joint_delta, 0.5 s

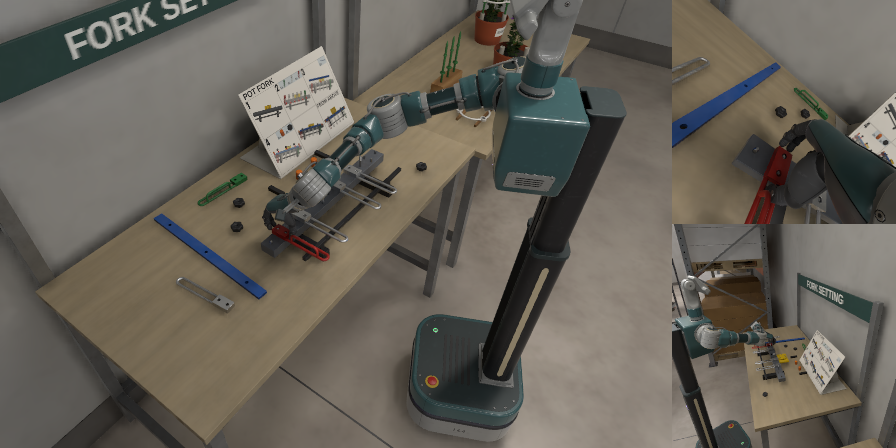R joints 69 -1 -88 63 33 -85 95, 631 112 77, 0 0 -100, 91 -42 0, 58, tips 15 10 124, 23 83 125, 6 83 125, -10 42 57, -22 41 52. Torso joints 780. Base. Camera 290 1056 1074, 14 -70 -70, -98 -19 0

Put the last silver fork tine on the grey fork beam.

R510504509515506484495507t501497500i500504500m500504500r500498509l501498507 B500500500
